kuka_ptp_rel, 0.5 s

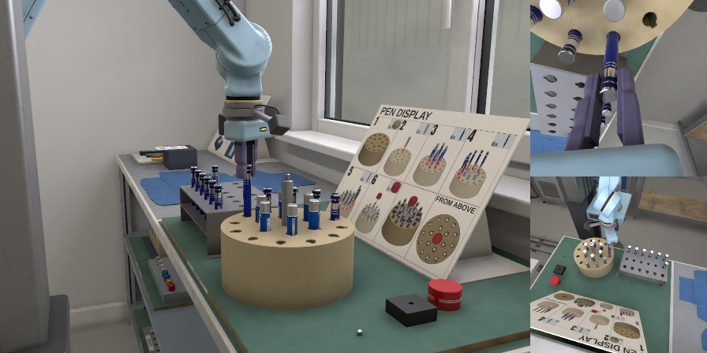R joints 65 24 -14 114 -5 50 -128, 168 -428 189, 0 0 -100, -51 86 0, 14. Torso joints 524. Camera -627 -163 350, 92 -35 -20, -36 -93 0

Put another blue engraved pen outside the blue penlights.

PTP_REL {A1 -0.33, A2 1.28, A3 -0.43, A4 0.81, A5 1.67, A6 -2.31, A7 -0.23}
GRIP(8.9)
